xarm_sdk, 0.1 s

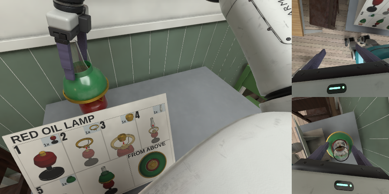R 575 -101 1111, 15 18 -97, 78 -63 0, 98. L 211 307 1133, 0 0 -100, 0 -100 0, 128. Base. Head -37 45. Camera 135 -49 1352, 57 -42 -71, -60 -80 0
right.set_servo_cartesian([575.0, -101.0, 1111.0, 179.9, -13.8, 51.2])
right.set_gripper_position(648)
left.set_servo_cartesian([210.7, 307.1, 1132.6, 180.0, 0.0, 0.0])
left.set_gripper_position(850)
base.move(0.0, 0.0, 0.0)
head.move(-36.9, 45.0)

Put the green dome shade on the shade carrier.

right.set_servo_cartesian([566.4, -110.5, 1124.1, 179.4, -13.9, 51.3])
right.set_gripper_position(681)
left.set_servo_cartesian([210.6, 307.1, 1132.8, 180.0, 0.0, 0.0])
base.move(-0.1, 0.0, 0.0)
